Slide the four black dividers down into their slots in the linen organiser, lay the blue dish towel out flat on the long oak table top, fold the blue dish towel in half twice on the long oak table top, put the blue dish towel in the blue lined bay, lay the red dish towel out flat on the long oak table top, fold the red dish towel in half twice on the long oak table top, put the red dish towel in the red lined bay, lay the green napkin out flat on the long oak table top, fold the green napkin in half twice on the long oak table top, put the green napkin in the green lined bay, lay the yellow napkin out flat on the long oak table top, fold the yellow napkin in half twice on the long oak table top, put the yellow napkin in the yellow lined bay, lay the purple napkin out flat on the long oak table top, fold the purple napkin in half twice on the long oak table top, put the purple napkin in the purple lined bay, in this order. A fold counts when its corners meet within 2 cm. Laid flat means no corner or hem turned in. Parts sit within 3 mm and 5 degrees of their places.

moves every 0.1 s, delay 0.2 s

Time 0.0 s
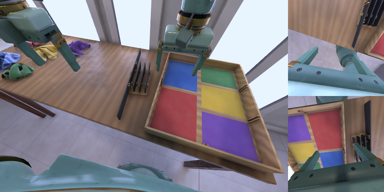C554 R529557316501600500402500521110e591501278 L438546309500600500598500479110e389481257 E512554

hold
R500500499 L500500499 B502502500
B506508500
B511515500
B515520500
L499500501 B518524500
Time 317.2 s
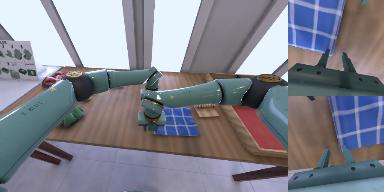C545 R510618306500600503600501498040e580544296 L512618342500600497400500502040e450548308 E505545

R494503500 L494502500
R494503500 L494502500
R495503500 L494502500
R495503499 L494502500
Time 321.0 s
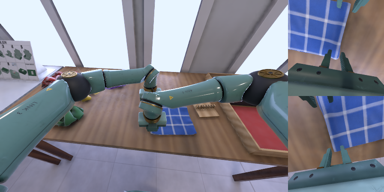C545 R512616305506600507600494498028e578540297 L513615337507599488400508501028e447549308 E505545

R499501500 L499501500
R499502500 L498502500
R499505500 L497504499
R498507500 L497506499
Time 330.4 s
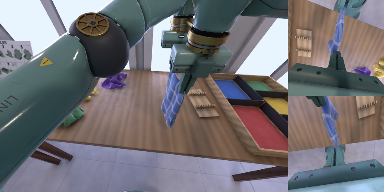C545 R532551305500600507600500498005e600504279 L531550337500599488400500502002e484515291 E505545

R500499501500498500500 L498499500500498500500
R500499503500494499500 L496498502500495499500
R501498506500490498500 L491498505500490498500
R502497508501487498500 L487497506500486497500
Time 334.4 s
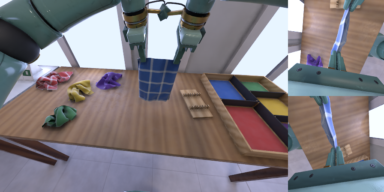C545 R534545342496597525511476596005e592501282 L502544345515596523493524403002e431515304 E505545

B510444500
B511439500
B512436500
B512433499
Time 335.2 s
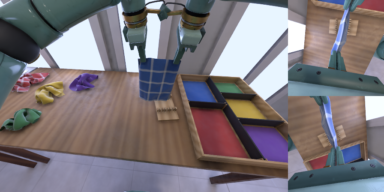C545 R534545342496597525511476596005e592501282 L502544345515596523493524403002e431515304 E505545

B512432499
B512434500
B511438500
B510441500
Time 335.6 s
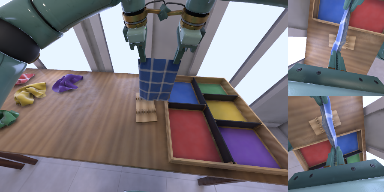C545 R534545342496597525511476596005e592501282 L502544345515596523493524403002e431515304 E505545

B509446500
B509451499
B508457499
B506463500
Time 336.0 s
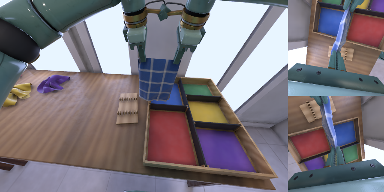C545 R534545342496597525511476596005e591501282 L502544345515596523493524403002e431515304 E505545

B505470500
B504478500
B503485500
B502492500
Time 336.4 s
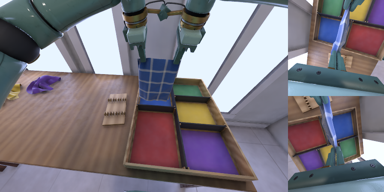C545 R534545342496597525511476596005e591501282 L502544345514596523493524403002e431515304 E505545

hold
hold
hold
hold
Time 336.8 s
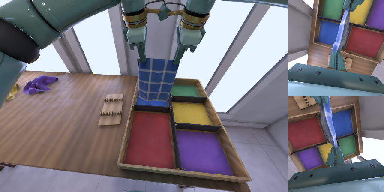C545 R534545342496597525511476596005e591501282 L502544345515596523493524403002e431515304 E505545

hold
hold
hold
hold
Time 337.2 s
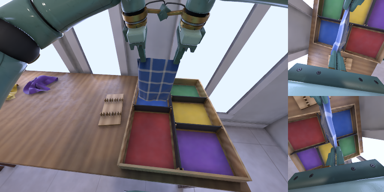C545 R534545342496597525511476596005e591501282 L502544345515596523493524403002e431515304 E505545

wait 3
R500500503501500500500 L500500504501500500500
R500500509503500500500 L501500509503500500500
R500501517505500499500 L501501517505499500500
R501501524507500499500 L501502524507499499500
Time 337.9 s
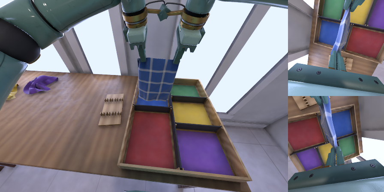C545 R534545343496597526512475596005e591501282 L502544347515596524493525403002e431515304 E505545

R501501528508500499500 L501502528508499499500
R501500530509500499500 L501500529509498499500
R502499531509501499500 L501499529509498499500
R502500530509501499500 L501500529509499499500
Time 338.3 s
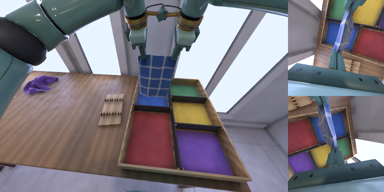C545 R534546354497594535511466593005e588503284 L502545357515593533494534406002e433517305 E505545

R501500531509500499500 L502501530509499500500
R501500531509500499500 L502501530509498500500
R501500531509500499500 L502500530510498499500
R501501530509500499500 L502500529510499499500
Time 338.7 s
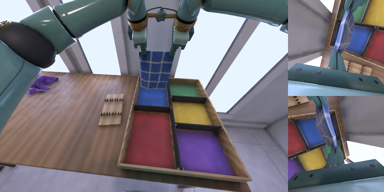C545 R535546368499589546512455588005e584506288 L503546371515588544497545411002e437519306 E505545

R501503528509501499500 L502502528509499499500
R501506526509501499500 L502505526509499499500
R501513520508500500500 L502512520508499499500
R500519514507500500500 L502519515507499499500
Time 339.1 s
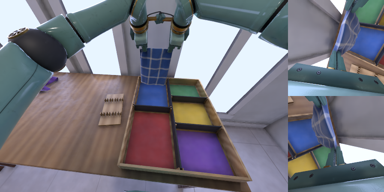C545 R535548381500583556512444582005e578510291 L503547383515582555499556417002e442522307 E505545

R501520513506500499500 L502520515506500499500
R501518516505500499500 L501519517505500499500
R501515519504500500500 L501516519
R502513520503500500500 L502512520503499500500
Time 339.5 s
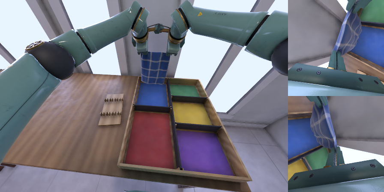C545 R536556388501577563511437577005e578516293 L504555391515576563500563423002e444528308 E505545

R501509515503500500500 L502508515
R501504510 L501505509502500500500
R500500504 L500501504
L500499501501500500500
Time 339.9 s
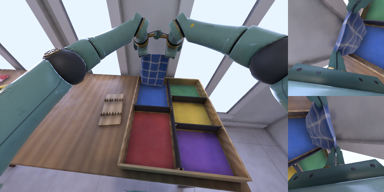C545 R536561395501575566511434574005e573522296 L505561399515574565501566425002e450532308 E505545

hold
L500499499
hold
hold
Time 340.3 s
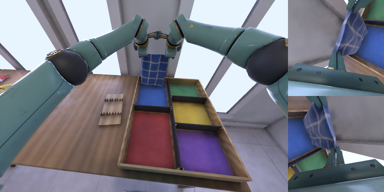C545 R536561396501574567511434574005e572523296 L505561400515574566501566425002e451533308 E505545

hold
R500499500
hold
hold
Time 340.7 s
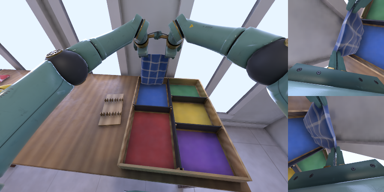C545 R536561396501575567511434574005e572523296 L505561399515574566501566425002e451533308 E505545

hold
hold
hold
hold
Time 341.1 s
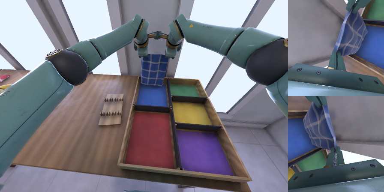C545 R536561396501575567511434574005e571523296 L505561399515574566501566425002e451533308 E505545

hold
hold
hold
hold
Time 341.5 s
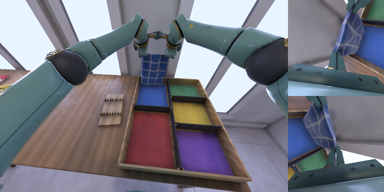C545 R536561396501575567511434574005e571523296 L505561399515574566501566425002e451533308 E505545

hold
hold
hold
hold
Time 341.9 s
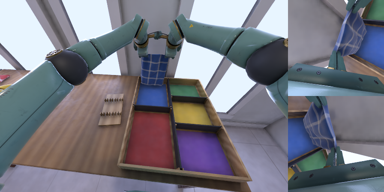C545 R536561396501575567511434574005e571523296 L505561399515574566501566425002e451533308 E505545

hold
hold
R500499501 L500499501501500500500
R501500503501501500500 L500499503
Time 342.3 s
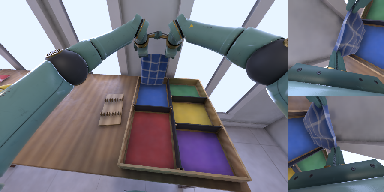C545 R536561396501575567511434574005e571523296 L505561399515574566501566425002e451533308 E505545

R501501506 L501500507501500500500
R500502509502500500500 L501501509502499499500
R500501510503500500500 L501502510
R500501509 L500502510502500500500
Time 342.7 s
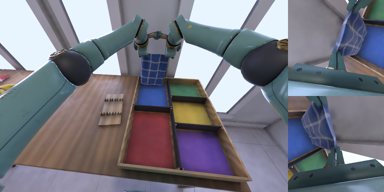C545 R537562399501574567512433574005e569524297 L505561402515573566501567426002e453533308 E505545

R501501507502500499500 L500501507502500500500
R500500505 L500500504
hold
L500499500
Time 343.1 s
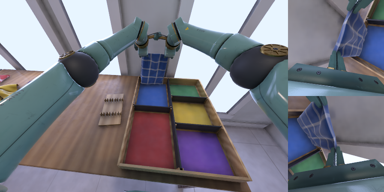C545 R537563402502572569511431572005e565527297 L505563406515572568502569427002e459533306 E505545

hold
hold
hold
hold
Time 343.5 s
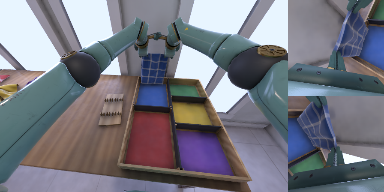C545 R537563403502572569511431572005e564527297 L505563406515571568502569428002e461533306 E505545

L500498500
hold
hold
hold
